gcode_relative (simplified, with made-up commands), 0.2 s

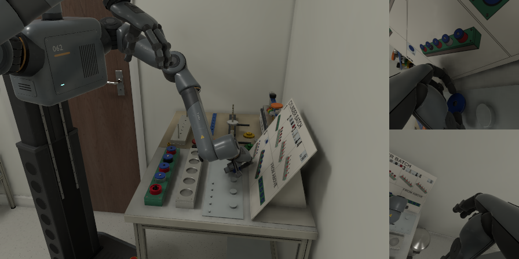R 468 -86 489, 0 0 -100, 100 0 0, 96, tips 17 -13 122, 29 106 123, 6 107 125, -18 107 121. L 610 249 13, -40 31 -87, -51 -86 -7, 20, tips 18 -20 108, 26 -69 109, 6 -43 74, -13 -40 67. Base. Camera 902 -687 645, -41 81 -43, 89 45 0

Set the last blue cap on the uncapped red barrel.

T2 G91 G1 X3.2 Y-3.0 Z10.1 A0.0 B0.0 C0.0 S5.0
T2 M100 (thumb) -0.1 -11.9 -1.7
T2 M100 (index) -1.2 6.1 -3.6
T2 M100 (middle) 0.0 0.2 -1.7
T2 M100 (ring) 0.2 0.2 -1.8
